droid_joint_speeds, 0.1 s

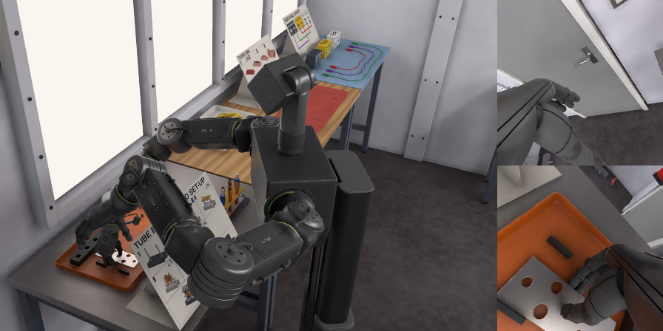R joints 79 32 -129 62 -57 31 132, 547 -240 869, -16 -27 -95, 47 82 -31, 20, tips 13 16 105, 19 49 104, 5 49 103, -8 36 47, -18 35 43. L joints 119 52 -96 120 79 -81 68, 494 168 1296, 0 0 -100, -100 0 0, 81, tips 13 10 103, 18 -89 104, 3 -90 105, -11 -90 102, -24 -88 86. Torso joints 877. Base. Camera 322 1102 2071, -13 -84 -53, -99 12 4

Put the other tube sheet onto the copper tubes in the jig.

[-0.01, 0.06, 0.00, 0.04, -0.02, -0.02, -0.02, 0.89, 0.000, 0.000, 0.000, -0.002, -0.010, 0.009, 0.000, 0.000, 0.000, 0.002, -0.016, 0.017, -0.006, 0.006, 0.011, -0.01, 0.01, 0.00, -0.01, 0.00, 0.01, -0.02, 0.00, 0.000, 0.000, 0.000, 0.000, 0.000, 0.000, 0.000, 0.000, 0.000, 0.000, 0.000, 0.000, 0.000, 0.000, 0.000, 0.000, 0.000, 0.000, 0.00]
